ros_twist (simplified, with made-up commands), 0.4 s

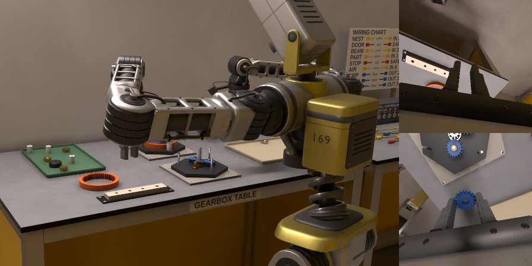R 391 -178 984, 1 -1 -100, 88 -47 1, 38. L 320 330 1021, 0 0 -100, 4 100 0, 20. Base. Camera -666 1165 1409, 65 -72 -25, -73 -68 4

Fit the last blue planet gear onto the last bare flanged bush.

right_twist: {linear: {x: 0.075, y: 0.207, z: 0.046}, angular: {x: 0.00, y: 0.00, z: 0.58}}
right_gripper: {position: 0.000}
left_twist: {linear: {x: 0.000, y: 0.000, z: 0.000}, angular: {x: 0.00, y: 0.00, z: 0.00}}
left_gripper: {position: 0.020}
cmd_vel: {linear: {x: 0.000, y: 0.000}, angular: {z: 0.000}}
